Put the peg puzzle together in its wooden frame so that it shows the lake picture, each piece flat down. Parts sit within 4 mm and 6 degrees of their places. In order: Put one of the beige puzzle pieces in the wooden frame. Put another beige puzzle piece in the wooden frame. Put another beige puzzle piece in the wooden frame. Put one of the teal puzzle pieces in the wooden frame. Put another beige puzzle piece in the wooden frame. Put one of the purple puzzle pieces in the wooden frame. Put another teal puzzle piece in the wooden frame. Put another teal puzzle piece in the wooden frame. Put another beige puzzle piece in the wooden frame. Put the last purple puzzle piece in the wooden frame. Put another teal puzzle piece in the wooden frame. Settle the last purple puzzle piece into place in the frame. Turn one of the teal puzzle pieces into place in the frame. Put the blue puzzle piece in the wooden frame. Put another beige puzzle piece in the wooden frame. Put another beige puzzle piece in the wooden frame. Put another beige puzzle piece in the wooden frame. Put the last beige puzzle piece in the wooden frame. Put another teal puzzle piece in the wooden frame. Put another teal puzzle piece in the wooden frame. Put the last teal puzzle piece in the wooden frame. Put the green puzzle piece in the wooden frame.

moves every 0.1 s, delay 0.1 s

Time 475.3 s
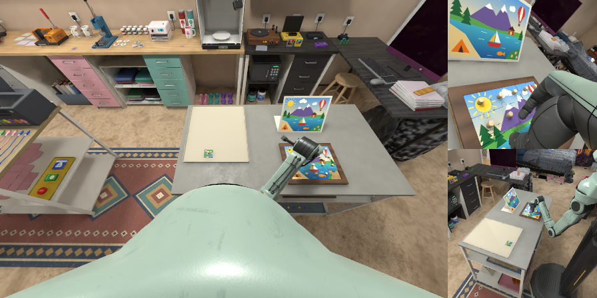C557 R599676347506600504580493560014t519533649i520580650m508552590r487548580e518661269 E500557

R455501506500483501500
R456502506500482502500
R457502506499482502500
R459502506499483502500
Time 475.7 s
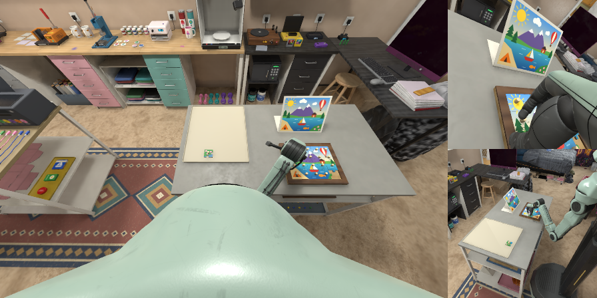C557 R580676350505600505561493579014t519533649i520580650m508552590r487548580e511663264 E500557

R460502505500483502500
R461501505500483501500
R462502506499482501500
R462502506499482501500
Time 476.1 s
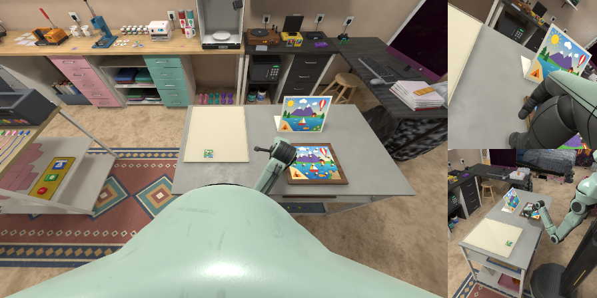C557 R562676353503600505538494592014t519533649i520580650m508552590r487548580e507664261 E500557

R460502506500483501500
R459502506500483501500
R457503507499483501500
R455503507499483501500
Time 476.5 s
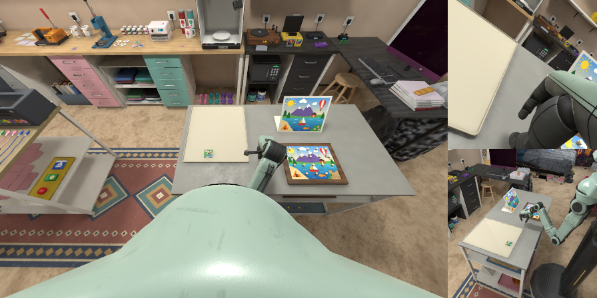C557 R545676356502600505513495599014t519533649i520580650m508552590r487548580e504665260 E500557

R455503507499482501500
R455503507499482501500
R454502506499483501500
R455502506500483500500
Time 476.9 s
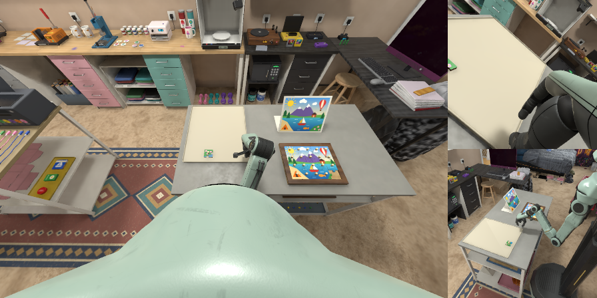C557 R525677359500600504486496599014t519533649i520580650m508552590r487548580e502665260 E500557

R456502507500482500500
R457503507499482501500
R458504506499483501500
R459504505499483501500
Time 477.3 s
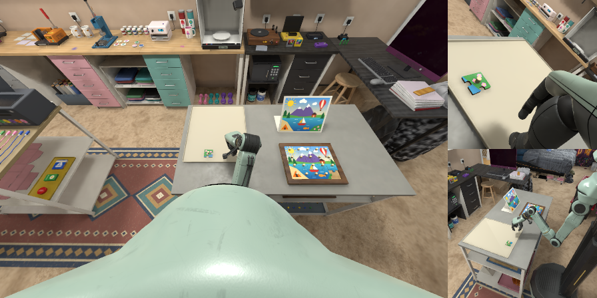C557 R506677362500600503460497591014t519533649i520580650m508552590r487548580e500664263 E500557

R460504505499483501500
R464505506499483501500
R467504506500483501500
R470504505500483501500
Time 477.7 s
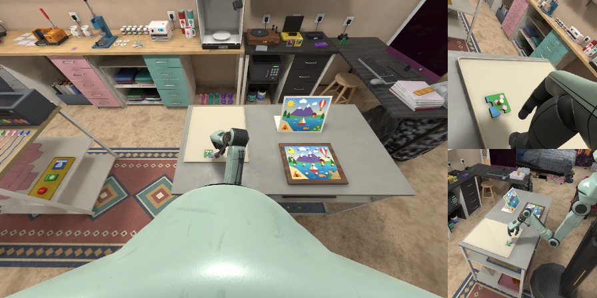C557 R489679364499600502437498578014t519533649i520580650m508552590r487548580e499663268 E500557

R474504504499483500500
R478505503499483500500
R482506503499483501500
R487506502500484501500
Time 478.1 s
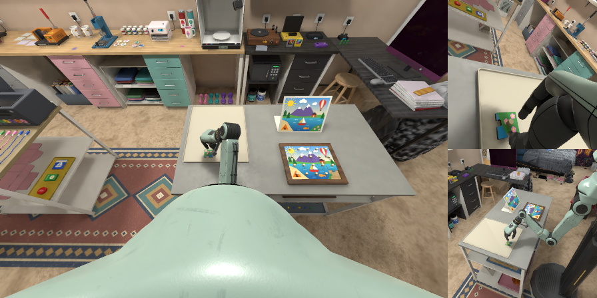C557 R477680365499600501419498559014t519533649i520580650m508552590r487548580e498662275 E500557

R493504502500487500500
R496506501499491500500
R498509500499494500500
R499511500500496500500
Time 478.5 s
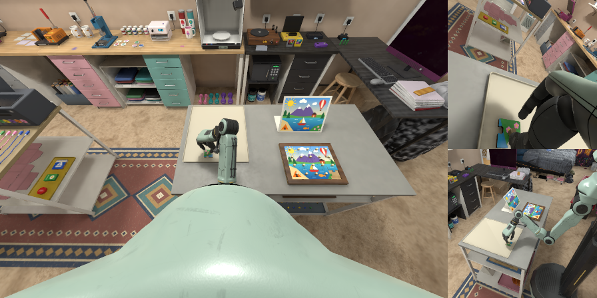C557 R474683366499600500410499543014t519533649i520580650m508552590r487548580e498660278 E500557

R499512500
R499512500
R499510500
R499508501
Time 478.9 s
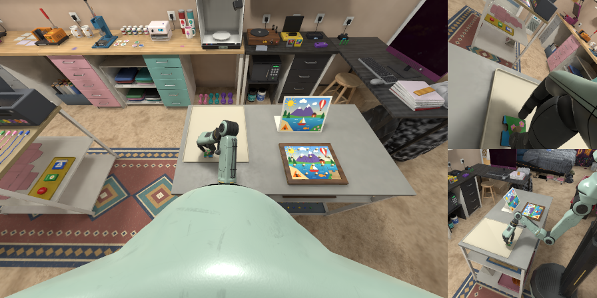C557 R474687366499600500409499541014t519533649i520580650m508552590r487548580e498661277 E500557

R499507500
R499505500
hold
hold
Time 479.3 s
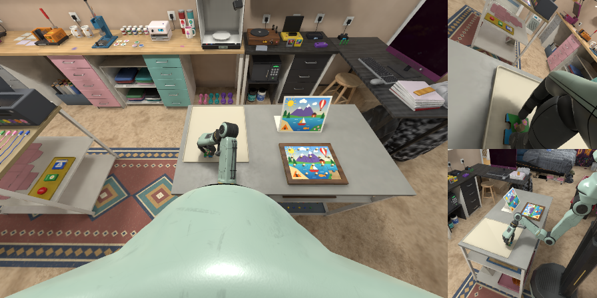C557 R474689366499600501409499541014t519533649i520580650m508552590r487548580e498661276 E500557

hold
hold
hold
R499502500
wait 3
R500502503500501500500
R500502505
R500501505
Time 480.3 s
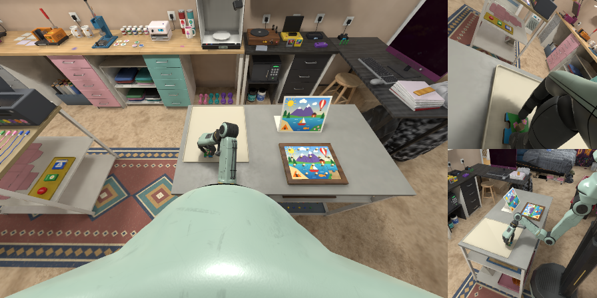C557 R474689367499600501409498542014t519533649i520580650m508552590r487548580e498661276 E500557

R500501503
hold
R499501501
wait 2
R499501500499501501500t500502500i500497500
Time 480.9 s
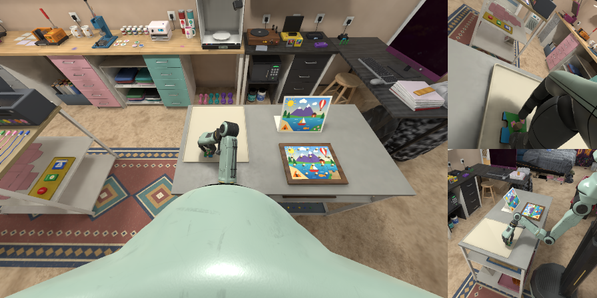C557 R474689368499600501409498542014t519533649i520580650m508552590r487548580e498661277 E500557

Rt500505500i501494500
R499501501i501494500
Rt500504500i501494500
Rt500504500i501494500
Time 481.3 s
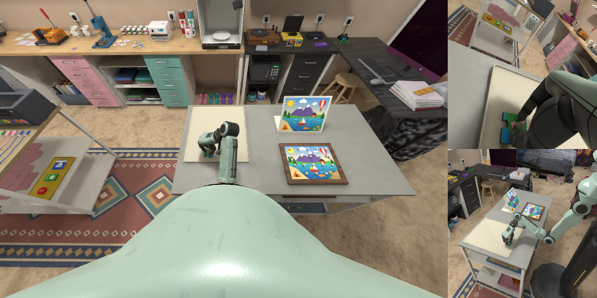C557 R474689368498600500410498543007t520537649i521574650m508552590r487548580e498661277 E500557

Rt500504500i501494500
Rt500504500i501494500
R499500500t500504500i500494500
R499498500t500503499i500496498m500500499r500500499
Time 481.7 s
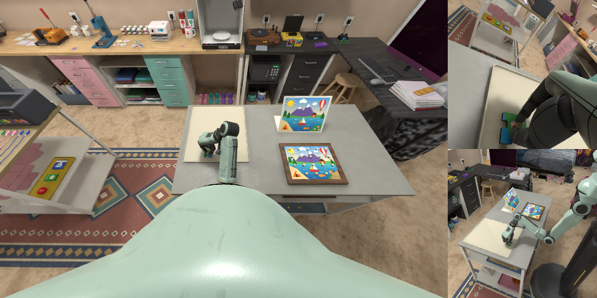C557 R474689368498600500410498543001t520540649i522568651m508552590r487548580e498661278 E500557

R499495501t501508497i501492496m500500497r500500497
R499490501t501513496i502488495m500499496r500500496
R499486500500501500500m500500496r500500496
R499487500500504500500m500500496r500500496
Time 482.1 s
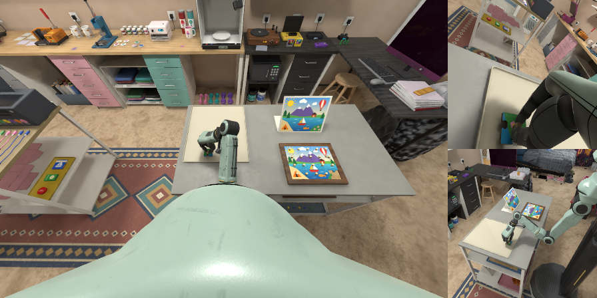C557 R474685368497600500410498543000t519542648i522567650m508552586r487548577e498660279 E500557

R501490500500508500500m500500496r500500497
R505494498499513500500m500500496r500500497
R510495497499517500500m500500496r500501497
R516496496500518499500
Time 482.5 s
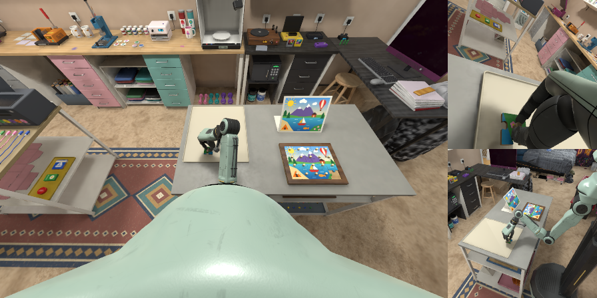C557 R477681367497600500417498556000t519542648i522567650m508552581r487548573e498661276 E500557

R521497495500519499500m500500496r500501497
R526497495500519500500
R529498494500518500500t502512496m500501497r500501498
R533498493500518499500
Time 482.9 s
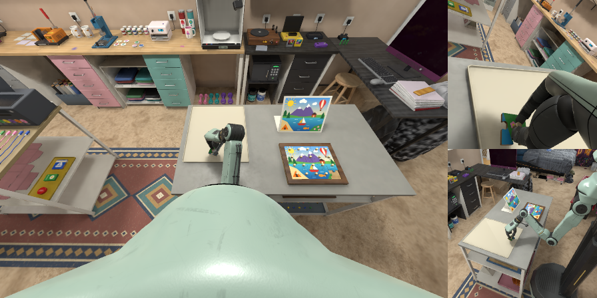C557 R488679365497600501437498578000t519542648i522567650m508553577r487550569e500663269 E500557

R536499492500519499500m500501499r500502499
R539499491500519499500
R542499491499518499500
R544499491499518499500
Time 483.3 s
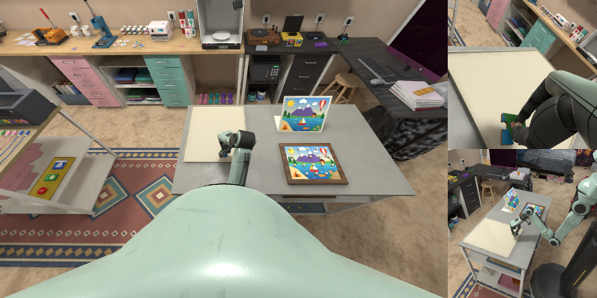C557 R506677361497600501462498592000t519542648i522567650m508554576r486552568e501664263 E500557

R545500490499519499500
R546500490499519499500
R546500490500519499500
R547500490500519498500
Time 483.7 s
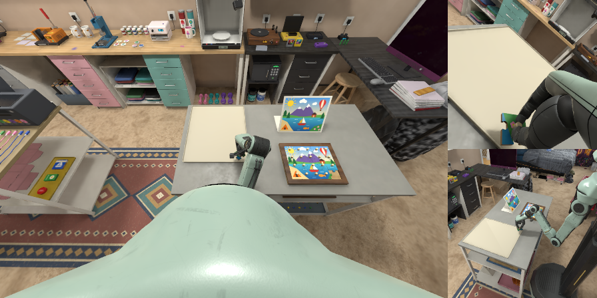C557 R527677356497600501490498599000t519542648i522567650m508554576r486552568e503665259 E500557

R546500490499518498500
R545500491499518499500
R544501491499519499500
R542501491499519499500
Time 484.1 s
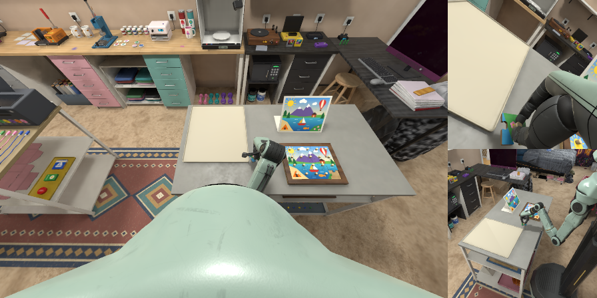C557 R548676351498600502518499598000t519542648i522567650m508554576r486552568e506665260 E500557

R540501491500519498500
R539501492500519498500
R538501492499518499500
R539501492499518499500
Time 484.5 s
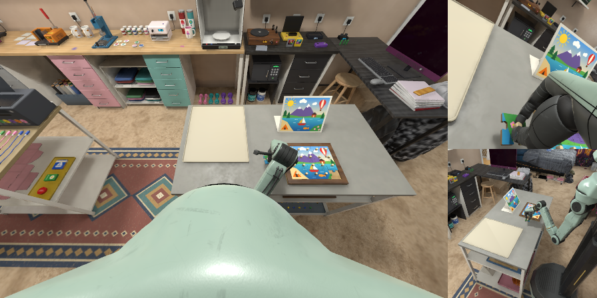C557 R567676346499600502546499589000t519542648i522567650m508554576r486552568e509664261 E500557

R541501492499519499500
R543502491499519499500
R545501491500519498500
R546501491500519498500
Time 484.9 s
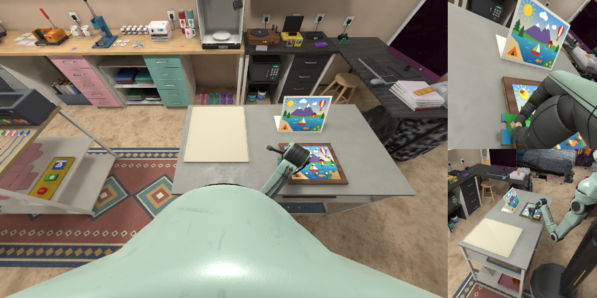C557 R585677341499600501569500572000t519542648i522567650m508554576r486552568e515662264 E500557

R546501491499519499500
R547501490499518499500
R547501490500518499500
R546502491500519499500
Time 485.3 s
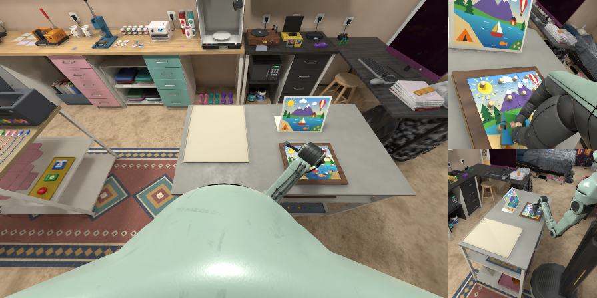C557 R606677336500600501587500550000t519542648i522567650m508554576r486552568e524659269 E500557

R546502491499519499500
R544502491499519498500
R541502492500519498500
R538502492500519499500
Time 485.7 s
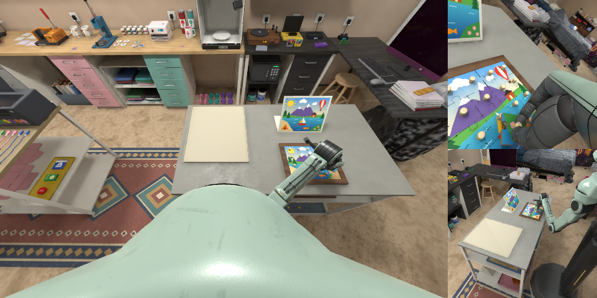C557 R626678331500600501597500523000t519542648i522567650m508554576r486552568e534654274 E500557

R535502492499518499500
R531502493499518499500
R528502495499519499500
R523503496499519499500
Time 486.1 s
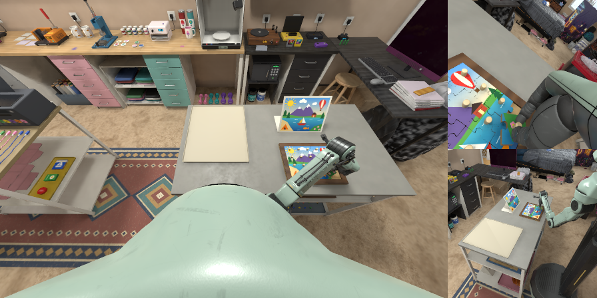C557 R641679327500600500600500494000t519542648i522567650m508554576r486552568e543647279 E500557

R517503497500517499500t503511497r500500499
R511503498500515499500
R506502499499513499500
R502502500499510499500
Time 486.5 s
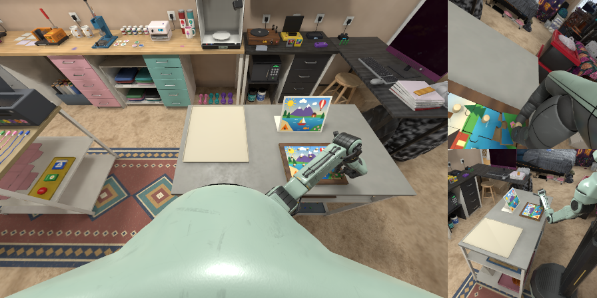C557 R647680325501600500595499470000t520542648i522567650m508554576r487552567e548642284 E500557

R500502500500508499500
R499505500
R499508500499502500500
R499508500
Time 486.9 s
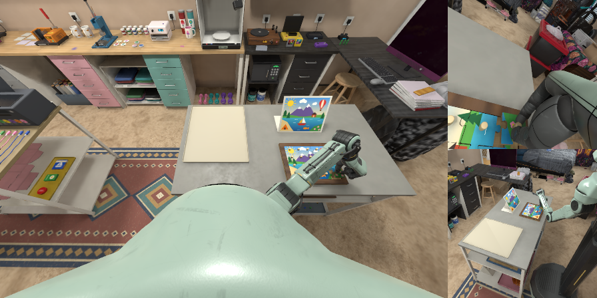C557 R648682325501600500592499460000t520542648i522567650m508554576r487552567e549641285 E500557

R499507501
R498506501
R498504500
R498502500
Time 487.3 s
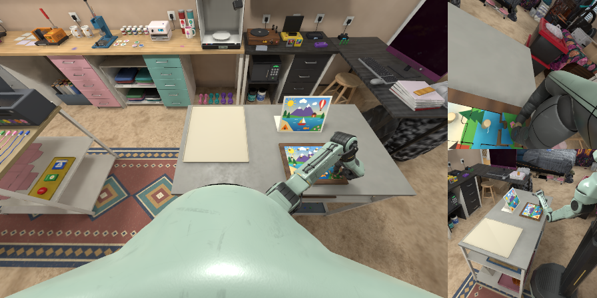C557 R648685325501600499592499460000t520542648i522567650m508554576r487552567e548642285 E500557

hold
hold
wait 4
R499499499
hold
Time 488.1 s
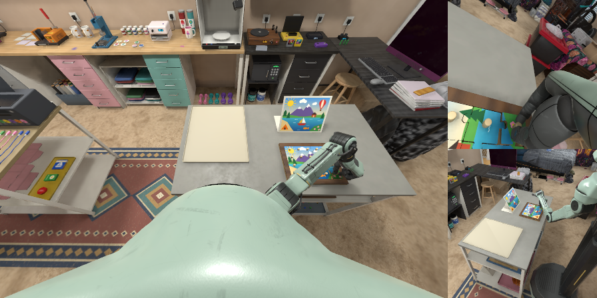C557 R648685325501600499592498460000t520542648i522567650m508554576r487552567e548642285 E500557

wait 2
R498501501
R498501501500501499500
R498501500500502498500
R498501500500502498500
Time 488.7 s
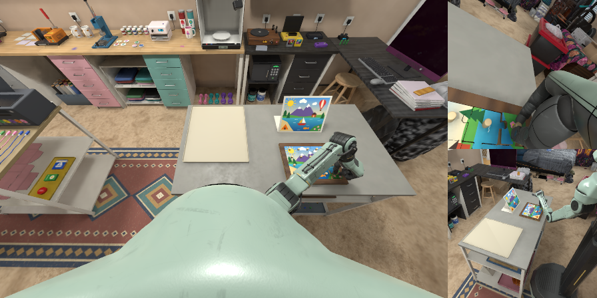C557 R648685325502600499591498459000t520542648i522567650m508554576r487552567e548642285 E500557

R498501501500502499500
R498501501499502499500
hold
R499501500500501499500
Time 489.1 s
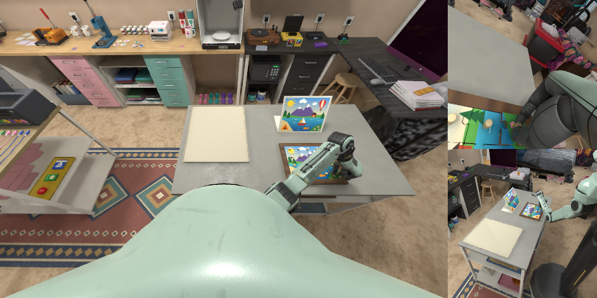C557 R647685326504600498590496456000t520542648i522567650m508554576r487552567e547642286 E500557

hold
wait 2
R498500500
hold
R498500500500501500500
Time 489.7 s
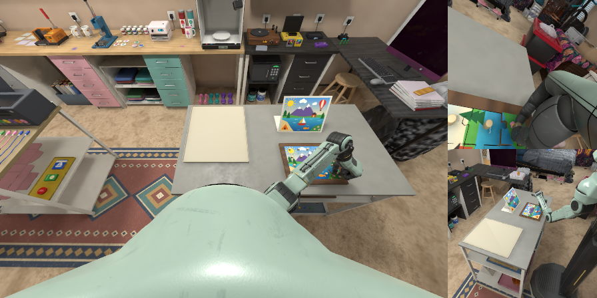C557 R647685326504600498589495455000t520542648i522567650m508554576r487552567e547642286 E500557

hold
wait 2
R499501499
R499502499t501511497i502488496
hold
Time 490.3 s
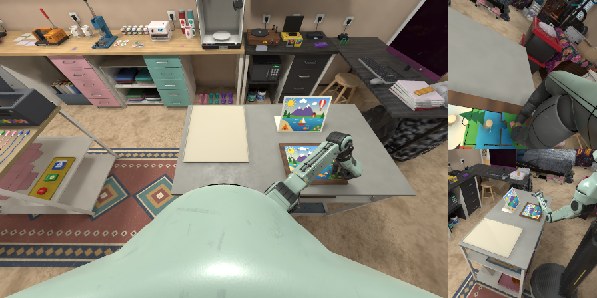C557 R647685326504600498589495455000t520542648i522567650m508554576r487552567e547642286 E500557

R499502500
hold
R499502500
R499502500
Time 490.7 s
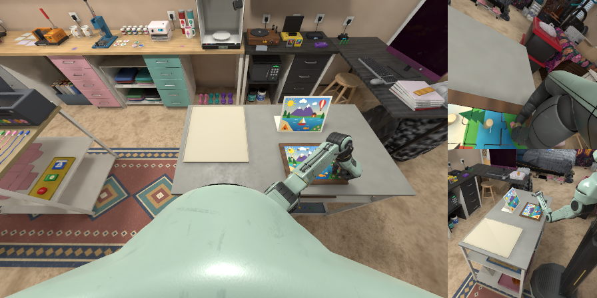C557 R648686326504600498589495455000t519542648i522567650m508554576r487552567e547642286 E500557

hold
R498501500
R498502499
hold
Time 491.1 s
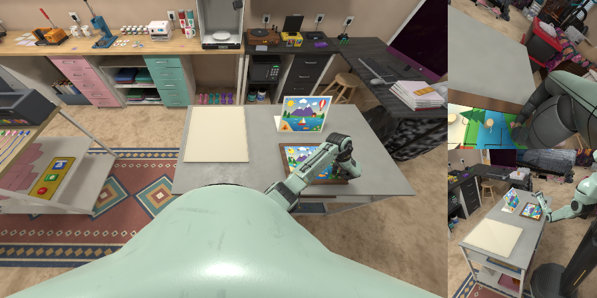C557 R647687326504600498589495455000t519542648i522567650m508554576r487552567e547642286 E500557

R499501500
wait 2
Rt501506498i501494498
Rt500499500i500499500
Ri500501500
hold
Rt500499500i500501500
Ri500501500
Rt500495500i499505500m500500501r500500501
Rt501490500i499511499m500501504r500498506
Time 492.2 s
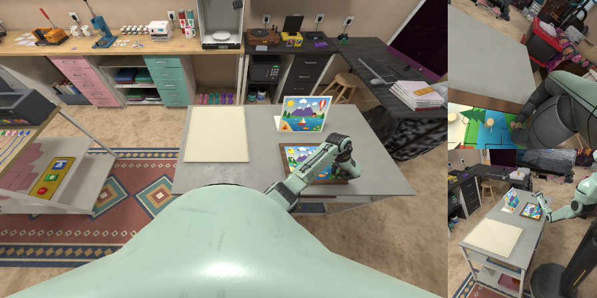C557 R648687326504600498589495455003t519539648i522569651m508554576r487552567e547642286 E500557

Rt501489500m500499505r500497508
Rt501491500i499506500m500499509r500497508
Rt500494500m500499505r500499506
Rt500497500m499502504r500500504
